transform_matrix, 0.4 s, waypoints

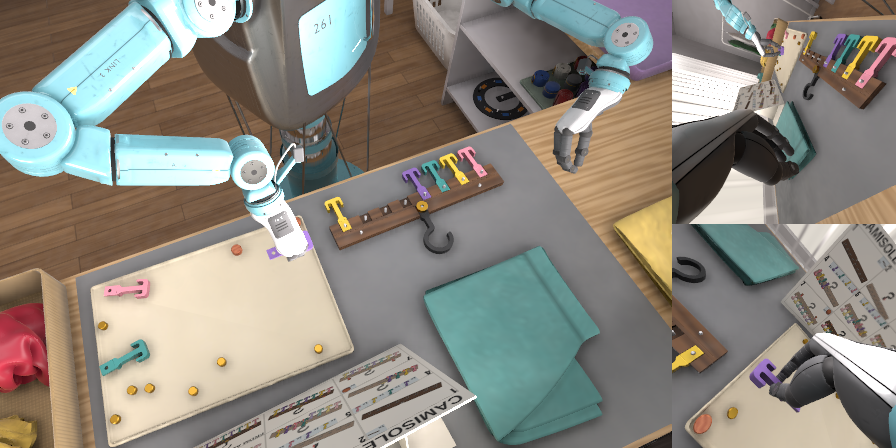R 304 -357 96, -23 11 -97, 89 -37 -26, 0, tips 16 37 124, 16 56 125, 7 45 63. L 634 97 147, 44 -25 -86, 34 94 -10, 10, tips 15 -34 124, 21 -59 125, 4 -59 125. Base. Camera 651 -587 880, -34 35 -87, 77 63 -5
right matrix: 0.384 0.893 -0.234 0.304 0.923 -0.369 0.108 -0.357 0.011 -0.257 -0.966 0.096; gripper: 0.000; thumb: 0.016 0.037 0.124; index: 0.016 0.056 0.125; middle: 0.007 0.045 0.063
left matrix: -0.834 0.338 0.437 0.634 0.247 0.935 -0.254 0.097 -0.494 -0.104 -0.863 0.147; gripper: 0.010; thumb: 0.015 -0.034 0.124; index: 0.021 -0.059 0.125; middle: 0.004 -0.059 0.125
base: 0.000 0.000 0.000

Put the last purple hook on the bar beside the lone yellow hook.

right matrix: 0.088 0.950 -0.300 0.315 0.996 -0.080 0.040 -0.308 0.014 -0.302 -0.953 0.094; thumb: 0.016 0.059 0.115; index: 0.020 0.035 0.115
left matrix: -0.833 0.339 0.437 0.634 0.247 0.935 -0.254 0.097 -0.494 -0.104 -0.863 0.147
